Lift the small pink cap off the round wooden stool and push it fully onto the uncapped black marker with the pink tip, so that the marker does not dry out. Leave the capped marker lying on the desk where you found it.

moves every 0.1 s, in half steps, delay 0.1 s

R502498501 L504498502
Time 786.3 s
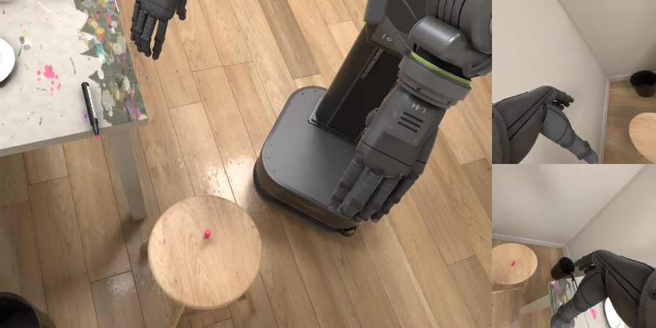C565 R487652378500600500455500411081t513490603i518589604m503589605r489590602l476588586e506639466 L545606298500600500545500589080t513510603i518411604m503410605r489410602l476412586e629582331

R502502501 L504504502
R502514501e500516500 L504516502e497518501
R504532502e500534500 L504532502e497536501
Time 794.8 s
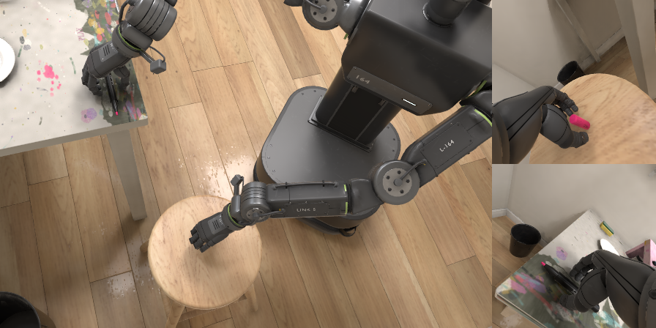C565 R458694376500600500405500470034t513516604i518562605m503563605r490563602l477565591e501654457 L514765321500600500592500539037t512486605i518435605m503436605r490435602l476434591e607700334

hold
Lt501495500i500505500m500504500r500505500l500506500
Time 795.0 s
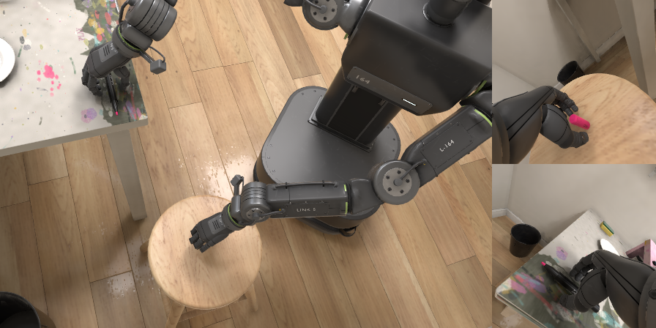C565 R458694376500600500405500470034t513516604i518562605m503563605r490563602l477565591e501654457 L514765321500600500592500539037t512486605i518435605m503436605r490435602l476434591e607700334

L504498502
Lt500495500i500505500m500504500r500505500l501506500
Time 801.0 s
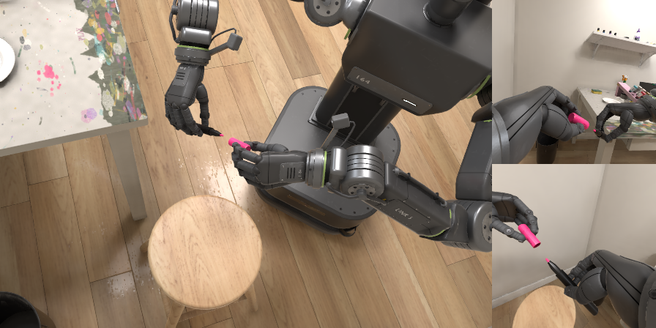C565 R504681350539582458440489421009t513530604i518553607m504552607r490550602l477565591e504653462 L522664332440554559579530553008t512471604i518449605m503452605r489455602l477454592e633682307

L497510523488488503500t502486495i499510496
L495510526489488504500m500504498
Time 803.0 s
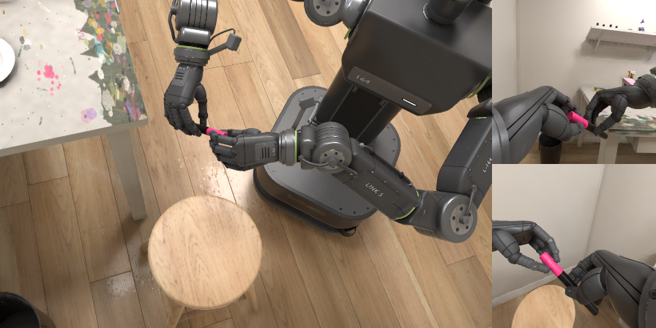C565 R504681350539582459440489421009t511531604i518553607m504552607r489551603l477565591e505653462 L512675342435557550574535557006t513470604i518449605m503453605r489455602l477454592e625688313

Rr502490496 L514488493
Rr502489495 L511490494
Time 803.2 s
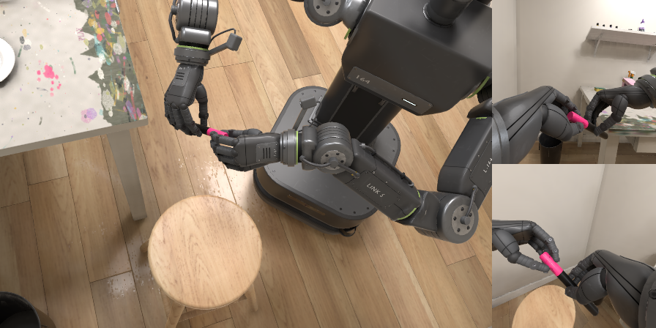C565 R504681350539582459440489421009t511531604i518553607m504552607r488550603l476565591e504653462 L513674342435557550574535557007t513470604i518448605m503453605r489455602l477454592e625688312

Lt500489496i499512496m500504498
Lt501487495i499513495m500505497
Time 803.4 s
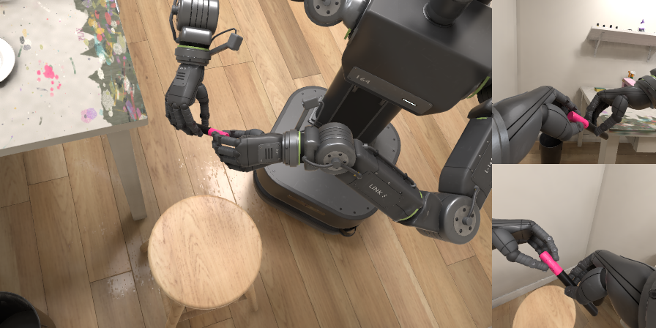C565 R504681350539582458440489421009t512530604i518553607m504552607r489549603l477565591e504653462 L514674342435557550575535557007t513469604i518448605m503452606r489455602l477454592e626687312

Lt501485494i499514494m500506497
Lt501482493i499515494
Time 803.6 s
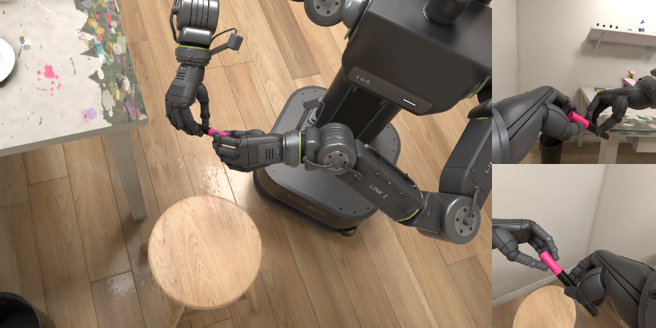C565 R504681350539582458440488421009t512530604i518553607m504552607r489549602l477565591e504653462 L514673341435557550575535557007t512470604i518448605m503452605r489455602l477454592e626687312

hold
hold
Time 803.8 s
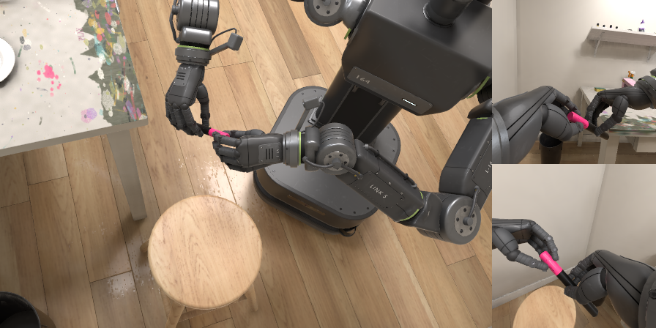C565 R504681350539582458440488421009t513530604i518553607m504551607r489549602l477565591e504653462 L514673342435557550575535557006t512470604i518448605m503453605r489455602l477454592e626687312

L502498501t502483493m501506497
hold
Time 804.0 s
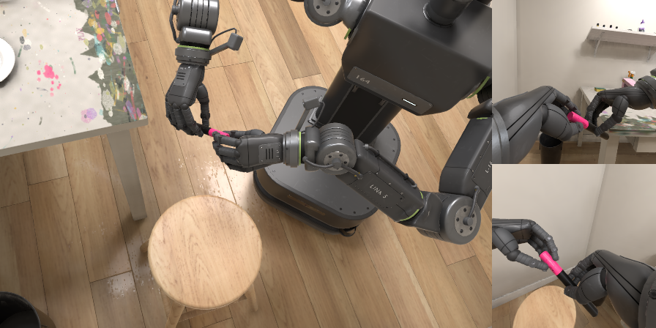C565 R504681350539582458440488421009t513530604i518553607m504551607r489548602l477565591e504653462 L514673341435557550575535557006t512469604i518448605m503453605r489455602l477454592e626687312

hold
hold
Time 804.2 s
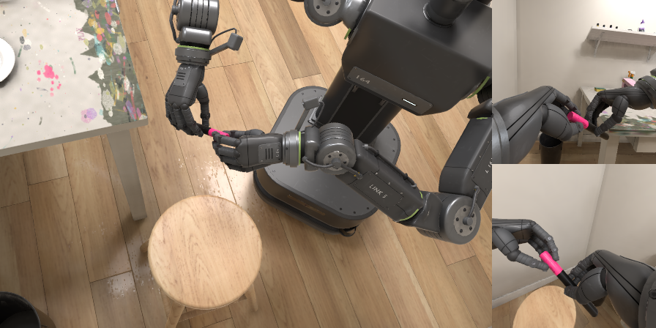C565 R504681350539582458440488421009t513530604i518553607m504551607r489548602l477565591e504653462 L514674342435557550575535557006t512469604i518448605m503453605r489455602l477454592e626687312

L502498501
hold
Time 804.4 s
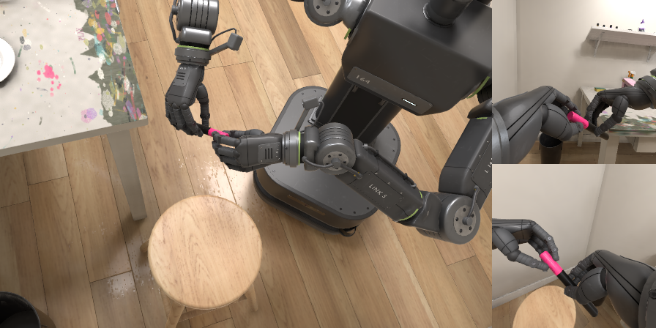C565 R504681350539582458440488421009t512530604i518553607m504551607r489548602l477565591e504653462 L514674342435557550575535557006t512469604i518448605m503453605r489455602l477454592e626687312

hold
hold
